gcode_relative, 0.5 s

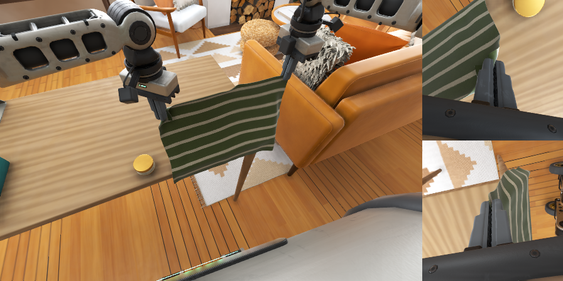R 505 -379 196, 0 0 -100, -99 -11 0, 2. L 462 5 186, -1 0 -100, 63 78 -1, 2. Base. Head -17 54. Camera 110 -21 530, 56 -17 -81, -29 -96 0

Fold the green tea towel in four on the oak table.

T1 G91 G1 X34.1 Y8.6 Z-7.1 A0.0 B0.0 C0.0 S0.3
T2 G91 G1 X33.8 Y8.8 Z-7.8 A0.0 B0.0 C0.0 S0.0
